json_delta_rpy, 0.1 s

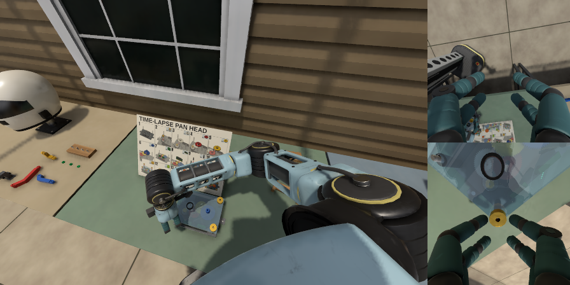R 343 18 89, -1 12 -99, -100 -3 1, 30, tips 18 -23 131, 19 23 131, -19 20 130, -19 -20 130. L 236 472 371, 0 0 -100, 82 57 0, 40, tips 19 28 131, 19 -28 131, -19 -28 131, -19 27 131. Base. Head -30 48. Camera 120 -38 677, 58 -34 -74, -50 -87 0

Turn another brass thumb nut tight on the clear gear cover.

{"right": {"position": {"x": -3.2, "y": -1.5, "z": -0.1}, "rotation": {"roll": 0.1, "pitch": 0.0, "yaw": 11.6}}}
